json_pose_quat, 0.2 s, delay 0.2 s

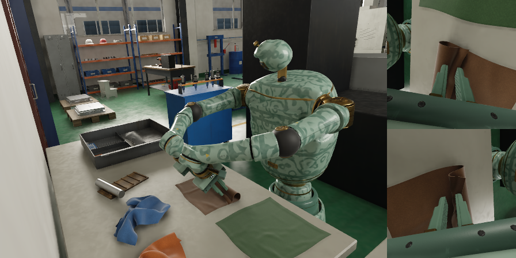R 516 -74 42, -56 1 -83, -83 1 56, 16. L 517 76 43, -56 0 -83, 83 0 -56, 15. Base. Camera 1013 736 570, -48 -81 -32, -85 53 -7
{"right": {"position": [0.516, -0.074, 0.042], "rotation": [0.204, 0.672, -0.680, -0.209], "gripper": 0.016}, "left": {"position": [0.517, 0.076, 0.043], "rotation": [0.207, -0.677, -0.675, 0.209], "gripper": 0.015}, "base": [0.000, 0.000, 0.000]}

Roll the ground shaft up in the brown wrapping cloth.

{"right": {"position": [0.520, -0.075, 0.044], "rotation": [0.203, 0.672, -0.681, -0.208]}, "left": {"position": [0.522, 0.075, 0.044], "rotation": [0.207, -0.677, -0.675, 0.208]}}
